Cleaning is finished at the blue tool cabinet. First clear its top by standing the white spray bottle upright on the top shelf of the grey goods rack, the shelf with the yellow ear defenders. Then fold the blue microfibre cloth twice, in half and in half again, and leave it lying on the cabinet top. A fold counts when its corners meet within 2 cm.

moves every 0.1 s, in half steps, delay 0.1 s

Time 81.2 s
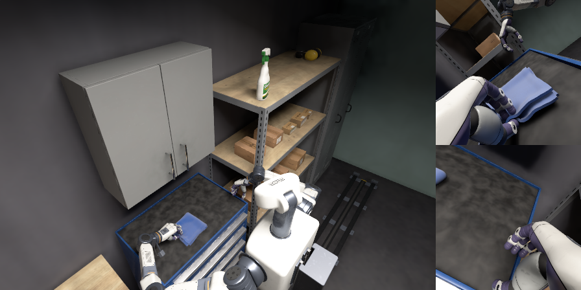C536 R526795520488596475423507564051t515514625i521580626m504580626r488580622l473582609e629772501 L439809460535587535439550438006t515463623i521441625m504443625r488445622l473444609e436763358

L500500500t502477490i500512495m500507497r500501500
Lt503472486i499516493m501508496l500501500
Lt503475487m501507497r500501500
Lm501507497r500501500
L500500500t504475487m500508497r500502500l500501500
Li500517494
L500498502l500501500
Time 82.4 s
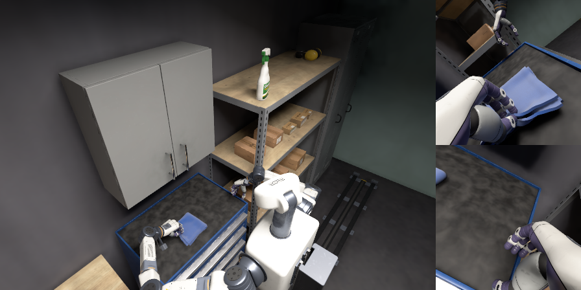C536 R526795520488596475423507564051t515514625i521580626m504580626r488580622l473582609e629772501 L440804461524594525434535433000t517456622i524443625m504447624r487449622l472447609e434758359

L508476508483500516500m501508496r500501500l500501500
Lm501508496l500501500
L502496500497500503500
L500500498m500509496
hold
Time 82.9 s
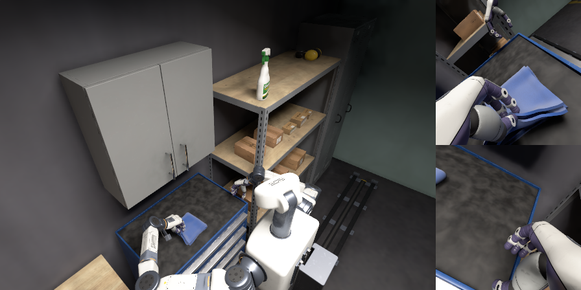C536 R526795520488596475423507564051t515514625i521580626m504580626r488580622l473582609e629772501 L441800462515598515431521430000t518455622i527444625m505448624r487450622l472449609e432749362

Lt502473485r500501500
Ll500501500
L502498502
L511480512
L522458524
L532446532
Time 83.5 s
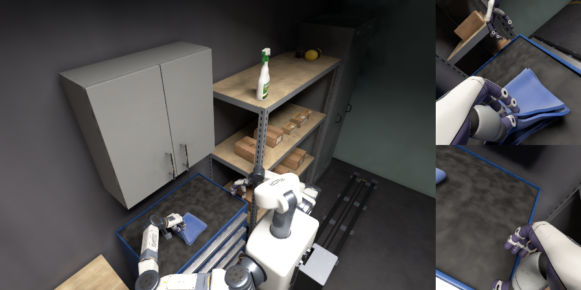C536 R526795520488596475423507564051t515514625i521580626m504580626r488580622l473582609e629772501 L444796464515598515431521431000t518455622i527444625m504449624r487451622l472450609e432747364

L537444537
L540444542e500472535
L544448548e501468543
L549458553
L552468556
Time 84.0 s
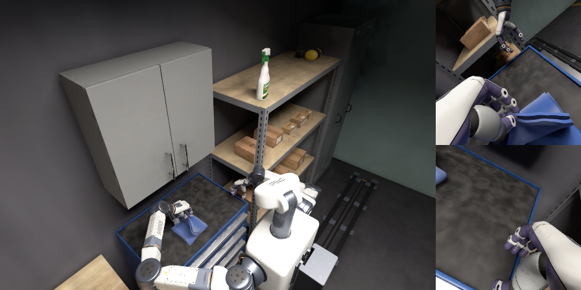C536 R526795520488596475423507564051t515514625i521580626m504580626r488580622l473582609e629772501 L453783475515598515431521430000t518455622i527444625m504449624r487451622l472450609e432741371

L554478559
L557486561e517490558
L554498559e520490561
L554508558
L552520556
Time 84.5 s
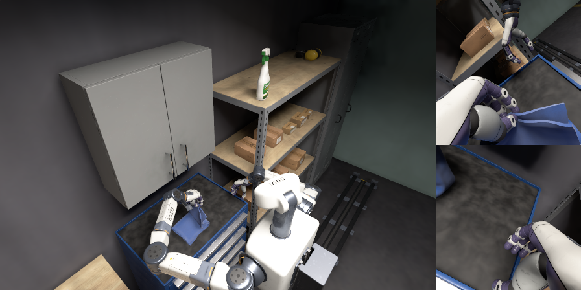C536 R526795520488596475423507564051t515514625i521580626m504580626r488580622l473582609e629772501 L468779490515598514431521430000t518455622i527444625m504449624r487451622l472450609e435738386

L546528551
L539532545
L533534538
L527536529e521514528
L521534522e517512521
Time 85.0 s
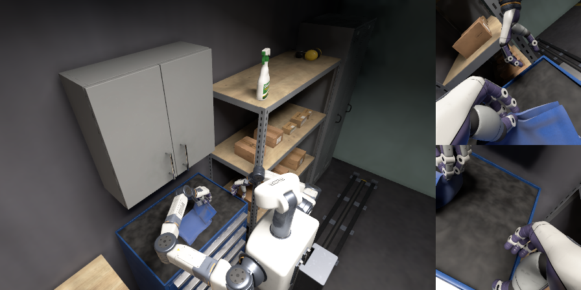C536 R526795520488596475423507564051t515514625i521580626m504580626r488580622l473582609e629772501 L478787502515598514431521430000t518455622i527444625m504449624r487451622l472450609e443742399

L511522512
hold
hold
hold
L500500500
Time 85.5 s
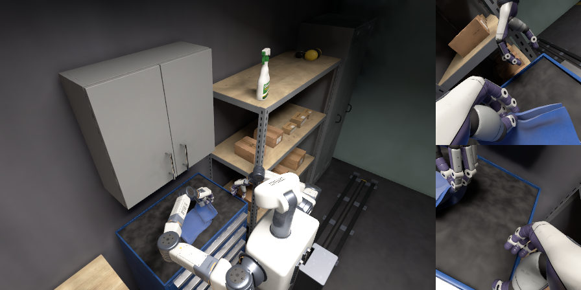C536 R526795520488596475423507564051t515514625i521580626m504580626r488580622l473582609e629772501 L480791504515598515431521430000t518455622i527444625m504449624r487451622l472450609e445744402

hold
L506504507
L517514519
L527524529
L532528534
L530526532
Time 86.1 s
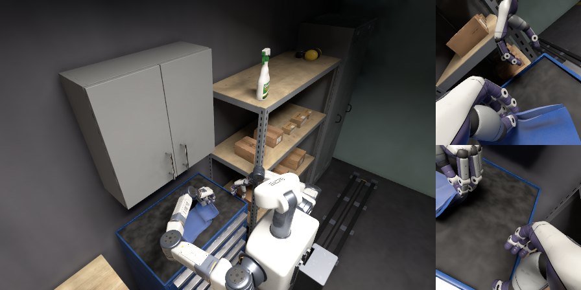C536 R526795520488596475423507564051t515514625i521580626m504580626r488580622l473582609e629772501 L484794508515598515431521431000t518455622i527444625m504449624r487451622l472450609e448746406

L525524527
L522522524
L520520524
L520522524e526506523
L519522522
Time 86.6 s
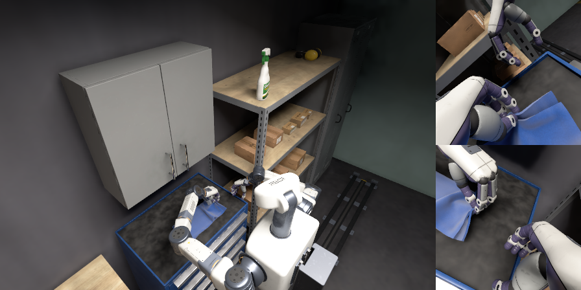C536 R526795520488596475423507564051t515514625i521580626m504580626r488580622l473582609e629772501 L490800515515598514431521431000t518455622i527444625m504449624r487451622l472450609e456750413

L516516517
L510508508
hold
hold
L500500500
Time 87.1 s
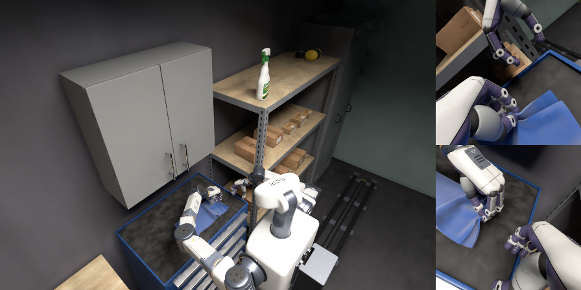C536 R526795520488596475423507564051t515514625i521580626m504580626r488580622l473582609e629772501 L493804519515598515431521430000t518455622i527444625m504449624r487451622l472450609e460751417

L498498500
L490482490
L477464479
L466454467
L460452460
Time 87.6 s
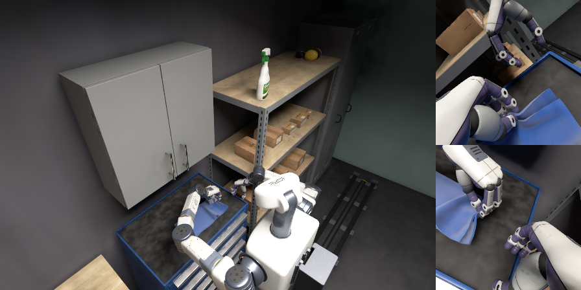C536 R527795520488596475423507564051t515514625i521580626m504580626r488580622l473582609e629772501 L491800517515598515431521430000t518455622i527444625m504449624r487451622l472450609e457749415

L453456453e453474453
L447462446500500500500e451476445
L444472441e453484439
L441478437e457490438
L436490436e463498435
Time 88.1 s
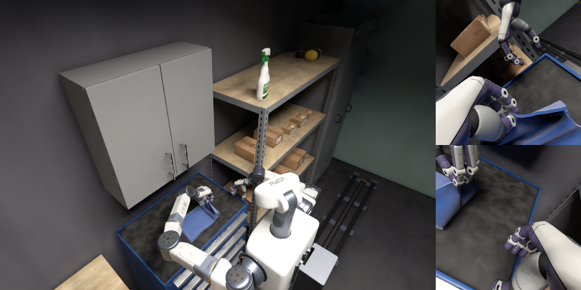C536 R526795520488596475423507564051t515514625i521580626m504580626r488580622l473582609e629772501 L478789504514598515431521430000t518455622i527444625m504449624r487451622l472450609e444743401

L437500438e468500440
L441510439
L446516444
L452522449
L455524455
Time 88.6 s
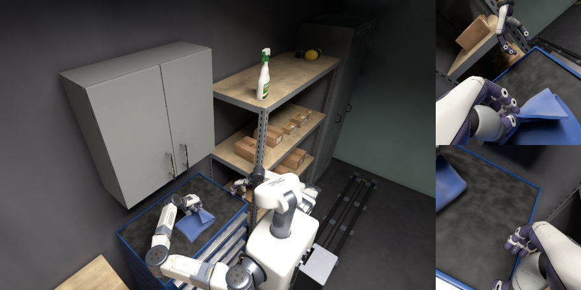C536 R526795520488596475423507564051t515514625i521580626m504580626r488580622l473582609e629772501 L461790486515598515431521430000t518455622i527444625m504449624r487451622l472450609e435745382

L460528458
L460530460e492510465
L465530463
L468528468
L482516482
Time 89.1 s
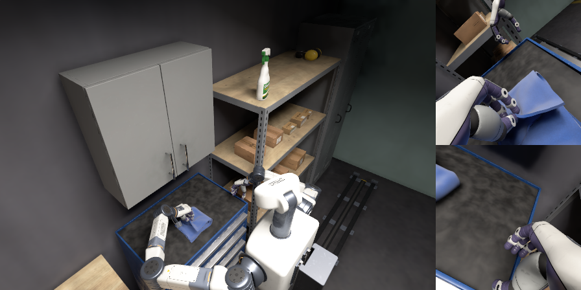C536 R526795520488596475423507564051t515514625i521580626m504580626r488580622l473582609e629772501 L452797476515598515431521430000t518455622i527444625m504449624r487451622l472450609e433748374

L492506494
hold
hold
hold
hold
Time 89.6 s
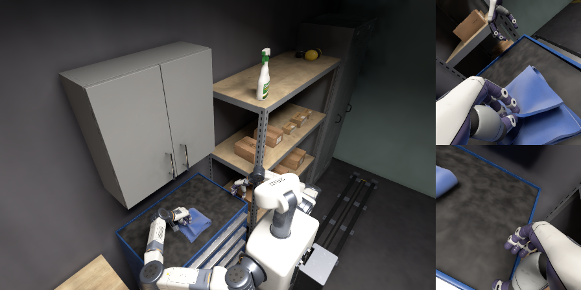C536 R526795520488596475423507564051t515514625i521580626m504580626r488580622l473582609e629772501 L449799474515598515431521430000t518455622i527444625m504449624r487451622l472450609e433749372

hold
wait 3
R492502483505498505500
R481504463515496511500
R471506445522496517500
R466506438525494521500
